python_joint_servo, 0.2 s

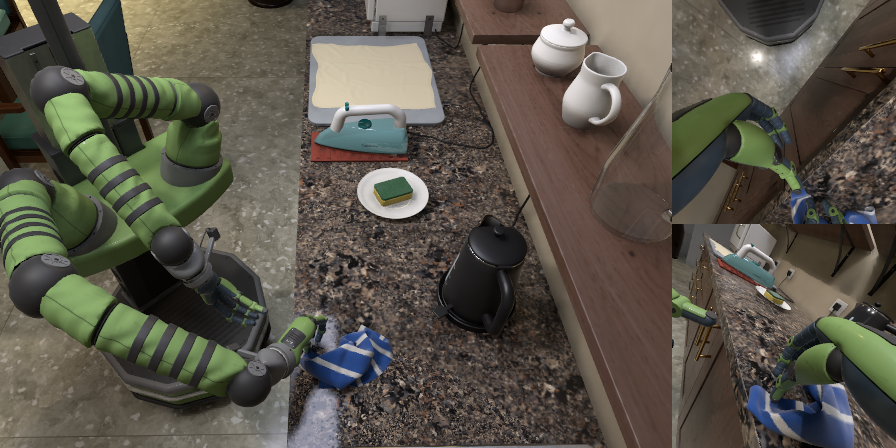R joints 8 66 28 61 16 62 -101, 716 19 22, -6 37 -93, -16 91 37, 16, tips 14 26 147, 23 58 144, 6 57 144. L joints -84 72 -63 108 -140 -33 33, 584 -19 37, 80 37 -47, 43 19 88, 50, tips 15 -9 146, 23 -73 144, 6 -73 144. Torso joints 480. Camera 1096 -303 991, -45 47 -76, 72 70 1
right.servo_j([0.131, 1.158, 0.481, 1.066, 0.275, 1.074, -1.760])
right.gripper.move(0.016)
right.move_thumb(0.014, 0.026, 0.147)
right.move_index(0.023, 0.058, 0.144)
right.move_middle(0.006, 0.057, 0.144)
left.servo_j([-1.472, 1.260, -1.096, 1.888, -2.444, -0.579, 0.568])
left.gripper.move(0.050)
left.move_thumb(0.015, -0.009, 0.146)
left.move_index(0.023, -0.073, 0.144)
left.move_middle(0.006, -0.073, 0.144)
torso.move(0.480)

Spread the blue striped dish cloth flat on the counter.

right.servo_j([0.156, 1.132, 0.486, 1.126, 0.278, 1.053, -1.775])
right.gripper.move(0.019)
right.move_thumb(0.015, 0.023, 0.147)
right.move_middle(0.006, 0.058, 0.144)
